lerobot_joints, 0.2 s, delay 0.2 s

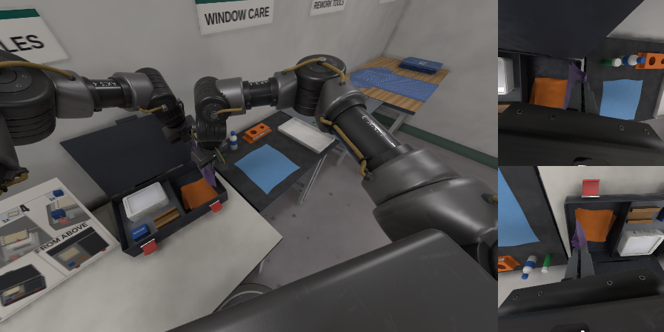R joints 98 7 -98 93 -73 -6 145, 559 -5 205, 25 15 -96, -52 85 0, 3. L joints 108 0 -127 66 -47 16 -1, 699 48 217, 32 -13 -94, 22 -95 21, 3. Torso joints 771. Base. Head -17 48. Camera 126 -23 665, 64 -20 -75, -29 -96 0
{"right_j1.pos": 97.9, "right_j2.pos": 7.1, "right_j3.pos": -97.7, "right_j4.pos": 93.3, "right_j5.pos": -73.1, "right_j6.pos": -6.4, "right_j7.pos": 145.0, "right_grip.pos": 2, "left_j1.pos": 108.0, "left_j2.pos": 0.2, "left_j3.pos": -127.5, "left_j4.pos": 66.3, "left_j5.pos": -47.4, "left_j6.pos": 16.0, "left_j7.pos": -1.3, "left_grip.pos": 3, "t1.pos": 771.4, "forward.pos": 0.0, "left.pos": 0.0, "turn_left.pos": 0.0, "pan.pos": -17.1, "tilt.pos": 48.2}

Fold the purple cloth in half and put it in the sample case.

{"right_j1.pos": 95.5, "right_j2.pos": 7.8, "right_j3.pos": -98.8, "right_j4.pos": 93.4, "right_j5.pos": -71.7, "right_j6.pos": -8.6, "right_j7.pos": 143.8, "right_grip.pos": 4, "left_j1.pos": 105.3, "left_j2.pos": -0.8, "left_j3.pos": -127.9, "left_j4.pos": 64.8, "left_j5.pos": -46.6, "left_j6.pos": 14.3, "left_j7.pos": -1.4, "left_grip.pos": 4, "t1.pos": 771.4, "forward.pos": 0.0, "left.pos": 0.0, "turn_left.pos": 0.0, "pan.pos": -17.0, "tilt.pos": 48.2}
